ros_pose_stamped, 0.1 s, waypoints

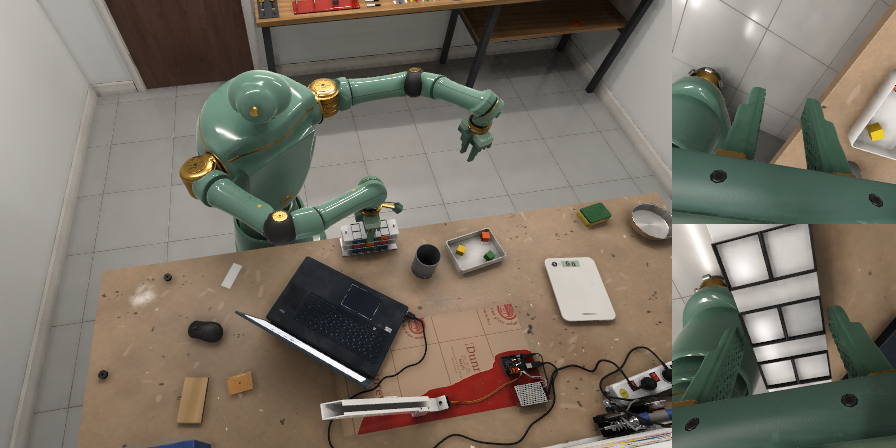R 483 83 869, 0 1 -100, 82 -57 0, 68. L 553 484 980, 0 0 -100, 95 -30 0, 31. Base. Camera 917 -484 2036, -38 37 -85, 69 72 0
right_pose: {position: {x: 0.4828, y: 0.0834, z: 0.8693}, orientation: {x: -0.885, y: -0.465, z: -0.002, w: 0.003}}
right_gripper: {position: 0.0683}
left_pose: {position: {x: 0.5529, y: 0.4836, z: 0.9803}, orientation: {x: -0.805, y: -0.593, z: 0.001, w: 0.000}}
left_gripper: {position: 0.0308}
base: {forward: 0.0000, left: 0.0000, turn_left: 0.000}

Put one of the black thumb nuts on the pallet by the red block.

right_pose: {position: {x: 0.4749, y: 0.0567, z: 0.9104}, orientation: {x: -0.885, y: -0.466, z: -0.004, w: 0.002}}
left_pose: {position: {x: 0.5526, y: 0.4834, z: 0.9811}, orientation: {x: -0.805, y: -0.593, z: -0.001, w: 0.000}}
base: {forward: -0.0001, left: -0.0003, turn_left: 0.000}
